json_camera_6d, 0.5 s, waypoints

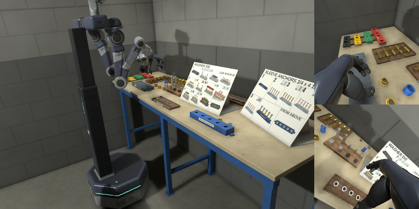R -8 -250 1622, 8 93 35, 86 -25 45, 96, tips 15 -12 123, 23 106 124, 6 106 125, -10 41 66, -21 39 60. L -68 -286 2011, 47 68 57, 58 25 -78, 33, tips 15 -23 124, 24 -71 125, 6 -71 125, -10 -40 66, -21 -39 60. Base. Camera 595, -8 -93 -35
{"right": {"position": [-0.008, -0.250, 1.622], "rotation": [-0.510, -0.266, 0.818, 0.856, -0.247, 0.454], "gripper": 0.096, "thumb": [0.015, -0.012, 0.123], "index": [0.023, 0.106, 0.124], "middle": [0.006, 0.106, 0.125], "ring": [-0.010, 0.041, 0.066], "little": [-0.021, 0.039, 0.060]}, "left": {"position": [-0.068, -0.286, 2.011], "rotation": [0.665, -0.694, 0.275, 0.579, 0.247, -0.777], "gripper": 0.033, "thumb": [0.015, -0.023, 0.124], "index": [0.024, -0.071, 0.125], "middle": [0.006, -0.071, 0.125], "ring": [-0.010, -0.040, 0.066], "little": [-0.021, -0.039, 0.060]}, "base": [0.000, 0.000, 0.000]}

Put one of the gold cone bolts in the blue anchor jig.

{"right": {"position": [-0.008, -0.250, 1.622], "rotation": [-0.511, -0.268, 0.817, 0.856, -0.248, 0.454], "gripper": 0.096, "thumb": [0.015, -0.012, 0.123], "index": [0.023, 0.106, 0.124], "middle": [0.006, 0.106, 0.125], "ring": [-0.010, 0.041, 0.066], "little": [-0.021, 0.039, 0.060]}, "left": {"position": [-0.068, -0.286, 2.010], "rotation": [0.666, -0.694, 0.274, 0.579, 0.249, -0.776], "gripper": 0.034, "thumb": [0.015, -0.023, 0.125], "index": [0.023, -0.071, 0.126], "middle": [0.006, -0.071, 0.125], "ring": [-0.010, -0.040, 0.066], "little": [-0.021, -0.039, 0.059]}, "base": [0.028, 0.039, -0.030]}
